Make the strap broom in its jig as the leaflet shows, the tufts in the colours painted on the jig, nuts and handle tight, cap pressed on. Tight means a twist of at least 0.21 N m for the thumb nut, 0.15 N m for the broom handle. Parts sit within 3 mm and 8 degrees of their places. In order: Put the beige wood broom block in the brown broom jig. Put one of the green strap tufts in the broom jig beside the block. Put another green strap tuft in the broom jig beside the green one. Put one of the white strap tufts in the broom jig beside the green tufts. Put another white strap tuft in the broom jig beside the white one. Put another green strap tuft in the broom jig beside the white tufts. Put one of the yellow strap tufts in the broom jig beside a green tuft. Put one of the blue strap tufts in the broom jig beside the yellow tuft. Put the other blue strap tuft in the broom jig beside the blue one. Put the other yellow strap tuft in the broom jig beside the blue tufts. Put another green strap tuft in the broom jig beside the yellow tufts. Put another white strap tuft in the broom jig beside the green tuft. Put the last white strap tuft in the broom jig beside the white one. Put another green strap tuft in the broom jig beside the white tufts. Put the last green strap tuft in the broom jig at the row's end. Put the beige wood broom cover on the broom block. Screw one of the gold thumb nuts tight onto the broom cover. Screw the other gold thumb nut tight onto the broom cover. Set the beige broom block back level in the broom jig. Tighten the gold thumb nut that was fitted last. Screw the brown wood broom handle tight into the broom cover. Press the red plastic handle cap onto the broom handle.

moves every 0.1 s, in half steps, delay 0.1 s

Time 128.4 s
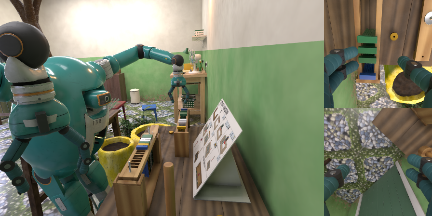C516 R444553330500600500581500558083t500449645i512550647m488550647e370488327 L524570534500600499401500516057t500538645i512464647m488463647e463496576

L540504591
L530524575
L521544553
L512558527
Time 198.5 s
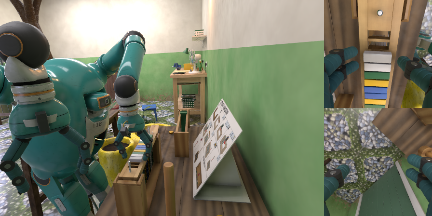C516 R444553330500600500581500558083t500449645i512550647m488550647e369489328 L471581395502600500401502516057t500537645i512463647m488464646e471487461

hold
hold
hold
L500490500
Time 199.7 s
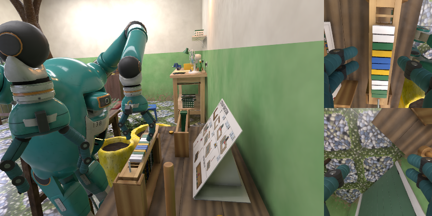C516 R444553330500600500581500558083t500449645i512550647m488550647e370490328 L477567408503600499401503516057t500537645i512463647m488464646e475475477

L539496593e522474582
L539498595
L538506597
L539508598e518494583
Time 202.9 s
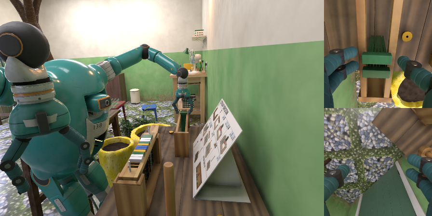C516 R444553330500600500581500558083t500449645i512550647m488550647e369490328 L528589533500600500401500516057t500537645i512463647m488464646e472496569

hold
Lt500495500i500505499m500505500
hold
Li500505499
Lt500496500i500505500m500505500
Lt500496500m500505500
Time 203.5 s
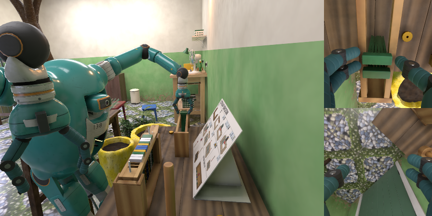C516 R444553330500600500581500558083t500449645i512550647m488550647e369490328 L528589533500600500401500516048t500533645i512467646m488468646e472496569

Lt500496500i500504500m500505500
Lt500496500i500504500m500505500
Lt500496500i500504500m500505500
Lt500501500i500501500m500499500
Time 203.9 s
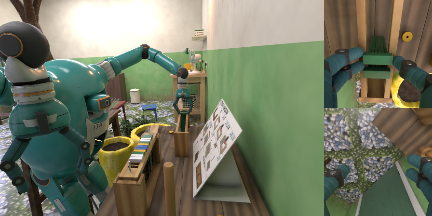C516 R444553330500600500581500558083t500449645i512550647m488550647e369490328 L528589533500600500401500516041t500530645i512471646m488472647e472496569

Lt500497499i500502499m500503499
Lt500492498i500505499m500506498
Lt500488497i500507498m500509498
Li500507499
Re499490494 L500496500i500508499e501486493
L502488501
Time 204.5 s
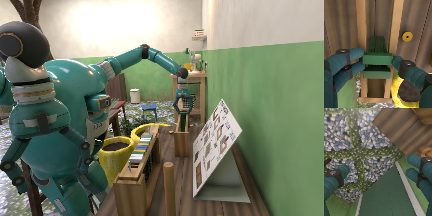C516 R444553330499600500581500558083t500449645i512550647m488550647e370489328 L528589533500600500401500516038t500528645i512472646m488473646e472495568

L503478500i500509498e495494503
L497482500i500508498
L502456501
L503436500
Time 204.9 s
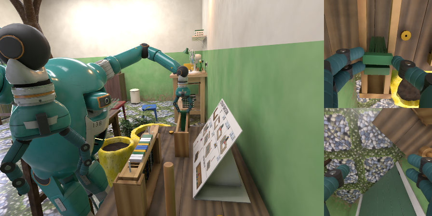C516 R444553330499600500581500558083t500449645i512550647m488550647e369489328 L528584533500600500401500516038t500528645i512472646m488474646e470494569

L498428499
L500416497
L498412499
L501408498
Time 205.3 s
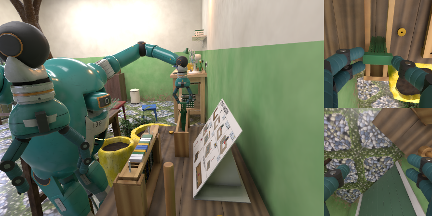C516 R444553330500600500581500558083t500449645i512550647m488550647e369489327 L528568532501600500401501516038t500528645i512472646m488474646e466490571

L497410495
L491412485e492472494
L483426463
L474450433
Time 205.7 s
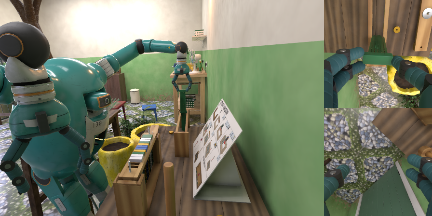C516 R444552330500600500581500558083t500449645i512550647m488550647e369488327 L527548530501600500401501516038t500528645i512472646m488474646e463484571

L466482414
L464488404e517478470
L461496405
L460500403
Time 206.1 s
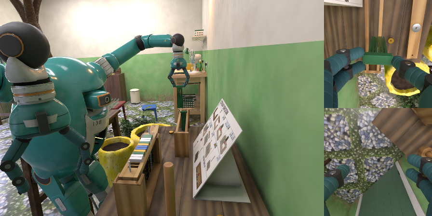C516 R444553330500600500581500558083t500449645i512550647m488550647e370489327 L520544514500600500401500516038t500528645i512472646m488474646e466481566

L462496400
L462500397e528472446
L461500399
L461498402498500499500
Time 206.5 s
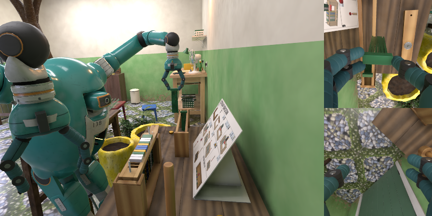C516 R444552330500600500581500558083t500449645i512550647m488550647e369488327 L510543490501600500401501516038t500528645i512472646m488474646e473475553

L461504405e525480433
L462500403
L461498402
L461492402e514478419
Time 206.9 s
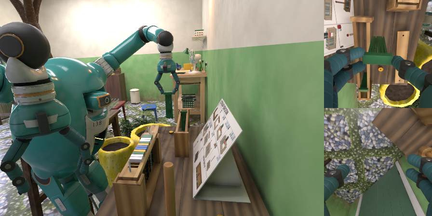C516 R444553330499600500581500558083t500449645i512550647m488550647e369489327 L502544470501600500401501516038t500528645i512472646m488474646e479471537

L461496402
L462498400
L465494397498500499500e504486406
L463496396
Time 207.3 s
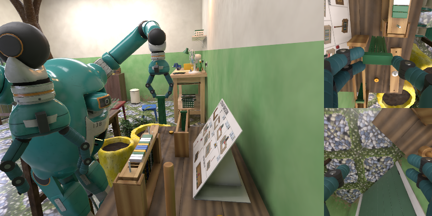C516 R444553330500600500581500558083t500449645i512550647m488550647e369489328 L494543451501600500401501516038t500528645i512472646m488474646e480468523

L462498397
L459502398e491500403
L462500400
L464498402498500499500
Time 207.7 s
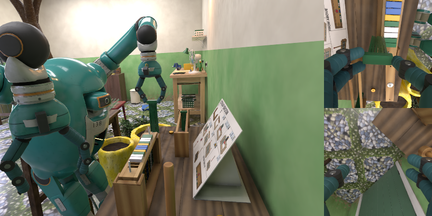C516 R444553330499600500581500558083t500449645i512550647m488550647e370489327 L486542429501600500401501516038t500528645i512472646m488474646e479467501

L466502406
L464500404e470512409
L463500406
L463500406
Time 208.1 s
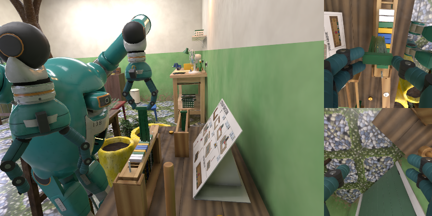C516 R444553330499600500581500558083t500449645i512550647m488550647e370489327 L478542408502600500401501516037t500528645i512472646m488474646e474470481

L470516422
L482526449500500497500
L490534477
L495534493
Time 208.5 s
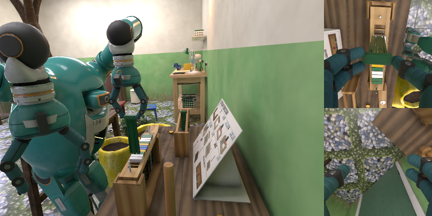C516 R444553330499600500581500558083t500449645i512550647m488550647e370488327 L471545392502600501401502516037t500528645i512472646m488474646e467476466

L498526499
L500518500
L500510500
hold
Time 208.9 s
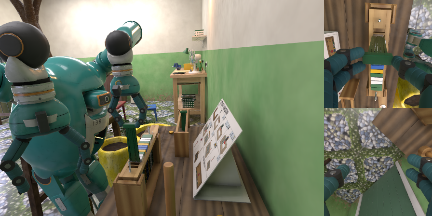C516 R444553330500600500581500558083t500449645i512550647m488550647e370488327 L470551391502600500401502516037t500528645i512472646m488474646e468478464

hold
hold
L500502500499502502500
L500504500
L500506500
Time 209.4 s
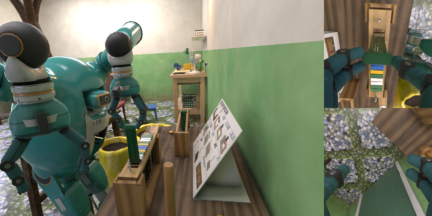C516 R444553330500600500581500558083t500449645i512550647m488550647e370488327 L470552391502600500401502517037t500528645i512472646m488474646e469479464

L500506500
hold
L497502500
hold
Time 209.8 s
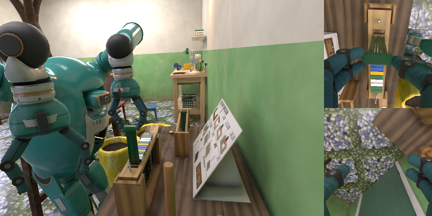C516 R444553330500600500581500558083t500449645i512550647m488550647e370488327 L470553391502600500401502517037t500528645i512472646m488474646e469479464

L500500500
hold
hold
L503500500
hold
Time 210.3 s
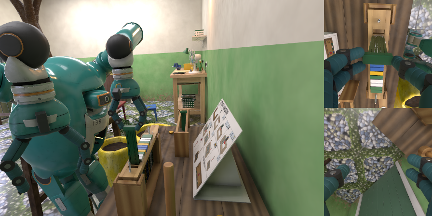C516 R444553330500600500581500558083t500449645i512550647m488550647e370488327 L470553391502600500401502517037t500528645i512472646m488474646e469479464

hold
hold
L498504499
L498508499
L500510500
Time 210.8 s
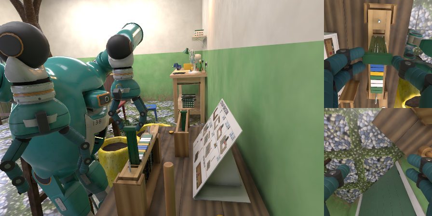C516 R444553330500600500581500558083t500449645i512550647m488550647e370488327 L470554391502600500401502517037t500528645i512472646m488474646e469480464

L500508500
hold
hold
hold
L500506500
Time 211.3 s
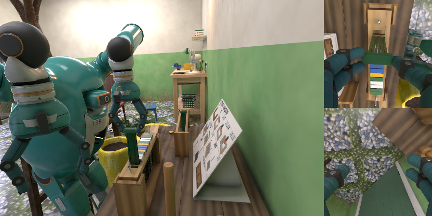C516 R444553330500600500581500558083t500449645i512550647m488550647e370488327 L470555391502600500401502517037t500528645i512472646m488474646e469480464

L500514500
L499526502e501504496
L499536502
L499546502
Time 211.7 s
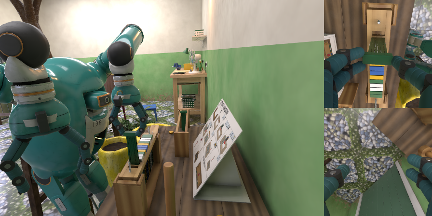C516 R444553330499600500581501558083t500449645i512550647m488550647e369489327 L470559391501600500401501517037t500528645i512472646m488474646e469481463

L501542498
L500554500
L500552500
L500548500
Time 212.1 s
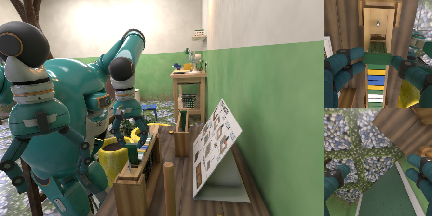C516 R444553330500600500581500558083t500449645i512550647m488550647e369489328 L470569391502600500401502517037t500528645i512472646m488474646e471486462

L500546500
L500540500
L500532500
L498522499
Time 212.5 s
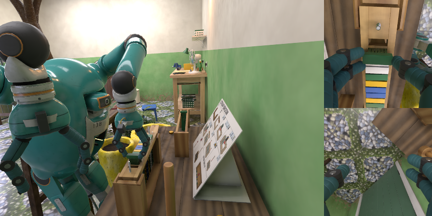C516 R444553330500600500581500558083t500449645i512550647m488550647e369489328 L470579391502600500401502517037t500528645i512472646m488474646e472492460

L498514499e495502496
hold
L500502500
hold
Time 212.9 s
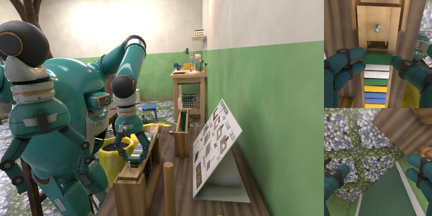C516 R444553330500600500581500558083t500449645i512550647m488550647e369489327 L470581391502600500401502517037t500528645i512472646m488474646e471492459

hold
Lt500493498i500507498m500505499
Lt500497500i500502500m500502500
Lt500501500i500499500m500499500
Lt500502500i500498500m500498500
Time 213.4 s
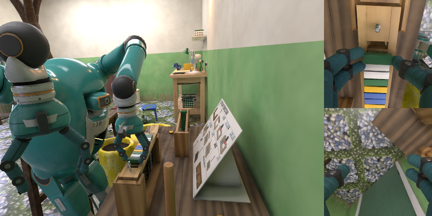C516 R444553330500600500581500558083t500449645i512550647m488550647e369489327 L470581391502600500401502517039t500529645i512472647m488474646e471492459

Lt500503500i500497500m500496500
Lt500504500i500496500m500496500
Lt500508500i500492500m500490500
Li500494500m500492500
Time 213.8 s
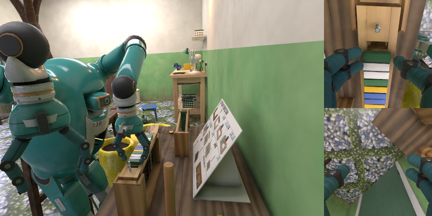C516 R444553330500600500581500558083t500449645i512550647m488550647e369489327 L470581391502600500401502517048t500533645i512467647m488469646e471492459

hold
Lm500498500
hold
hold
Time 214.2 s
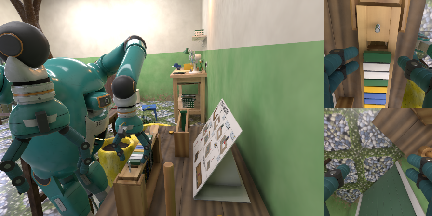C516 R444553330500600500581500558083t500449645i512550647m488550647e369489327 L470581391502600500401502517057t500538645i512464646m488463646e472492459

L500492500
L500480500
L499460502
L501446508
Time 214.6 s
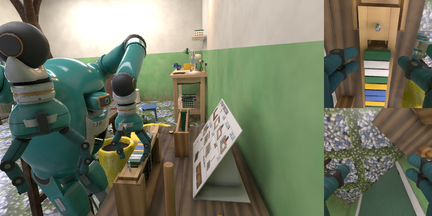C516 R444553330500600500581500558083t500449645i512550647m488550647e369489327 L470578391502600500401502517057t500538645i512464646m488463646e471491460

L512444530
L523456557
L533476578
L535494590e531466579
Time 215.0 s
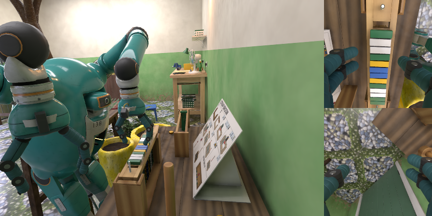C516 R444553330500600500581500558083t500449645i512550647m488550647e369489327 L475568402502600499401502517057t500538645i512464646m488463646e476481471

L536502596
L536504598
L536508598e528486587
L539502598
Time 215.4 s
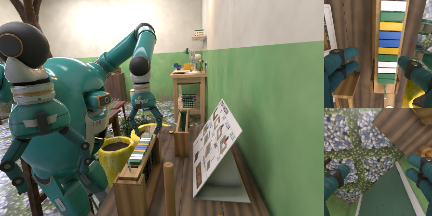C516 R444553330500600500581500558083t500449645i512550647m488550647e370489327 L483568422502600499401502517057t500538645i512464646m488463646e482476490

L538500597502500501500e514488588
L539496595
L538500597
L532514600502498504500e508506589
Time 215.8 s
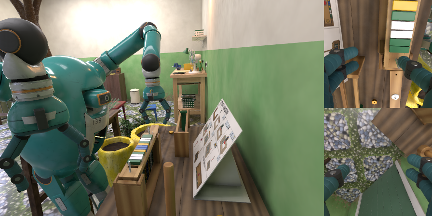C516 R443553330499600500581500558083t500449645i512550647m488550647e370488327 L491569443501600499401501517057t500538645i512464646m488463646e485475509

L538500597
L536500598
L538496597e484500590
L535506600
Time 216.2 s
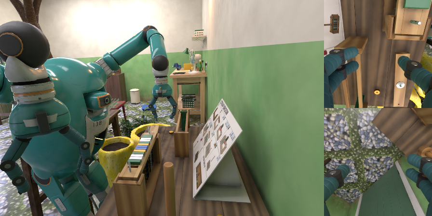C516 R444553330500600500581500558083t500449645i512550647m488550647e369489327 L499569464501600499401501516057t500538645i512464646m488463646e484475529

L539504598
L539504598e477514579
L540500597
L539498595
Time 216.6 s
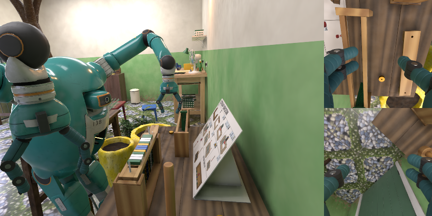C516 R444553330500600500581500558083t500449645i512550647m488550647e369488327 L508569485501600499401501516057t500538645i512464646m488463646e479478547

L539504595
L541502592e472516554
L539504595
L538504597
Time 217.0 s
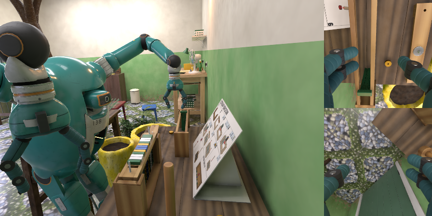C516 R444553330500600500581500558083t500449645i512550647m488550647e369488327 L517570506501600499401501516057t500538645i512464646m488463646e473483560

L535508597502500501500
L536504596e475530541
L534502594
L533504593
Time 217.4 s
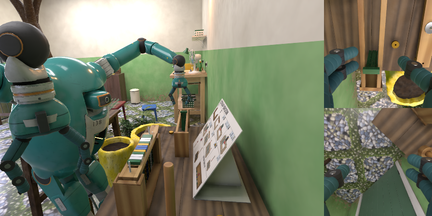C516 R444554330499600500581501558083t500449645i512550647m488550647e370489327 L524572527499600500401499516057t500538645i512464646m488463646e468489569

L532510575
L520546555
L512560527
L507560508
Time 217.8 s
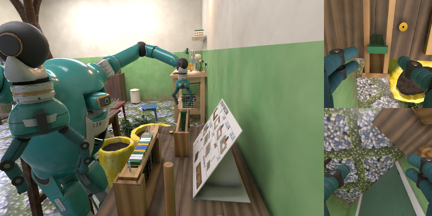C516 R444553330500600500581500558083t500449645i512550647m488550647e369489328 L529579539500600500401500516057t500538645i512464646m488463646e467493571

L501552498
L498542499
L497530500
L499522502
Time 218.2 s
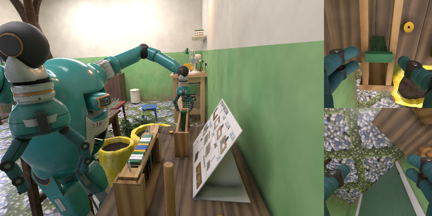C516 R444553330500600500581500558083t500449645i512550647m488550647e369489328 L529588539500600500401500516057t500538645i512464646m488463646e470496570

L500512500
hold
hold
L497498500
hold
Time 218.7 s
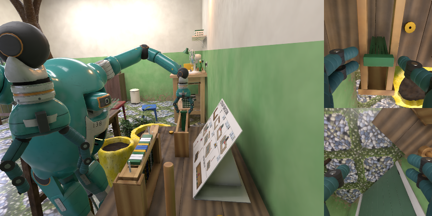C516 R444553330500600500581500558083t500449645i512550647m488550647e369489327 L529590539500600500401500516057t500538645i512464646m488463646e470496570

L499498502
hold
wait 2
Lt500495500i500505500m500505500
hold
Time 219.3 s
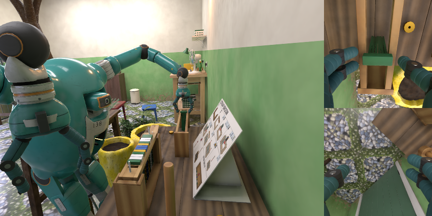C516 R444553330500600500581500558083t500449645i512550647m488550647e369489327 L529589539500600500401500516056t500537645i512464647m488464646e470496570

Li500505500m500505500
Lt500495500i500505500m500505500
Lt500495500i500505500m500505500
Li500505500m500505500
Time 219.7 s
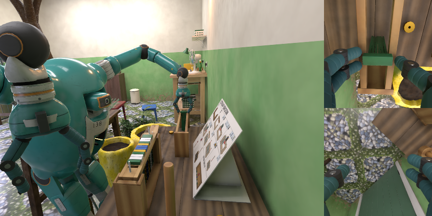C516 R444553330500600500581500558083t500449645i512550647m488550647e369489327 L529589539500600500401500516044t500531645i512470647m488470647e470496570

Lt500495500i500500499m500500501
Lt500495500i500499500m500499500
Lt500499500i500501500m500501500
Lt500497499i500506499m500506498
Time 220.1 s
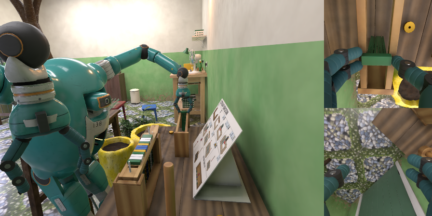C516 R444553330500600500581500558083t500449645i512550647m488550647e369489327 L529589539500600500401500516041t500527645i512469647m488469647e470496570

Lt500494498i500510498m500510498
Lt500491497i500511497m500511497
Li500510498m500510498
Lt500491498i500511498m500511498
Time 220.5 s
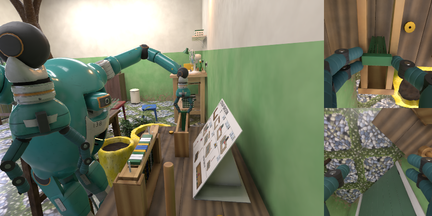C516 R444553330500600500581500558083t500449645i512550647m488550647e369489327 L529589539500600500401500516039t500527645i512470647m488470647e470496570

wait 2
L497492500
L497482500
L497470500
L500464500t500490497
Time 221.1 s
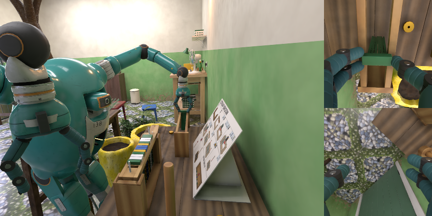C516 R444553330500600500581500558083t500449645i512550647m488550647e369489327 L529587539500600500401500516038t500527645i512472647m488472647e469495571

L500452500
L500436500
L501422498
L501414498
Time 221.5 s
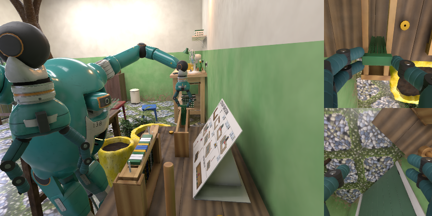C516 R444553330500600500581500558083t500449645i512550647m488550647e369489327 L529575539501600500401501516038t500527645i512472647m488472647e465492573

L501410498
L501410498
L498412490e492474494
L490416477
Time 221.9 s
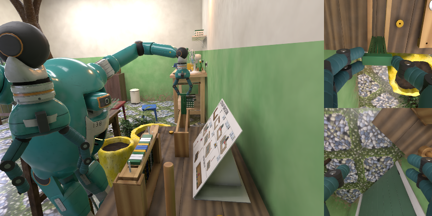C516 R444553330500600500581500558083t500449645i512550647m488550647e369489327 L529556539501600500401501516038t500527645i512472647m488472647e462488573

L479438450
L469466424
L466482408
L466492401e521478471
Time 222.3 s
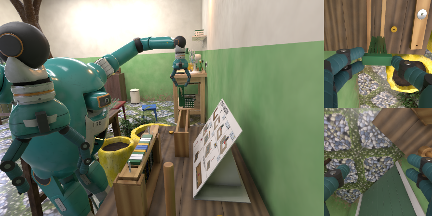C516 R444553330499600500581500558083t500449645i512550647m488550647e370489327 L524544526501600500401501516038t500527645i512472647m488472647e464484570

L463498399
L462498400
L462502403e527478457
L465498403
